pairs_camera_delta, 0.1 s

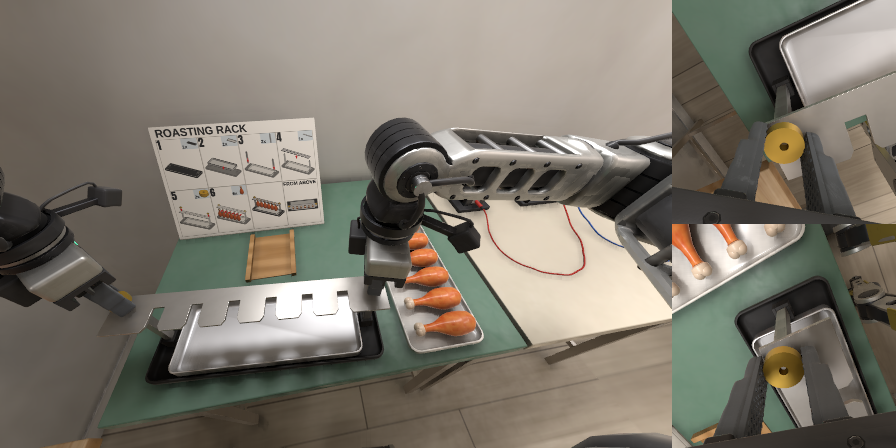R 62 86 359, 0 70 72, -11 71 -69, 28. L -325 113 331, 0 70 71, 86 37 -36, 28. Base. Head -4 46. Camera 501, 0 -70 -72

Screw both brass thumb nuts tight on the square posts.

R: position x=+0 y=+0 z=+0 rotation rx=-0.1 ry=+0.1 rz=+0.1 grip=-9 | L: position x=+0 y=+1 z=+1 rotation rx=+0.5 ry=+20.5 rz=+21.2 grip=-9 | base forward=+0 left=+0 turn_left=+0.0 | head pan=+0.1 tilt=-0.2
